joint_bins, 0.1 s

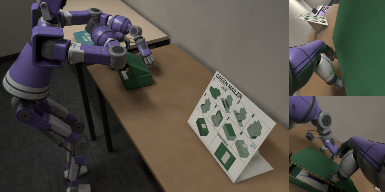R joints 103 21 -78 133 32 -113 91, 440 12 997, 21 1 -98, 98 1 21, 58, tips 15 11 124, 21 84 125, 4 83 125, -12 84 121. L joints 104 28 -94 72 111 -43 -60, 595 25 843, 17 -5 -98, -7 100 -6, 70, tips 15 -4 125, 21 -89 126, 4 -89 125, -12 -90 122. Torso joints 409. Base. Camera 137 -1655 1818, 20 80 -57, 96 -29 -7

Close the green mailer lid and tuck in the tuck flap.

129 128 123 129 126 129 132 157 128 128 128 128 128 128 128 128 128 128 128 128 128 128 128 128 128 128 128 186 128 128 128 128 128 128 128 128 128 128 128 128 128 128 128 128
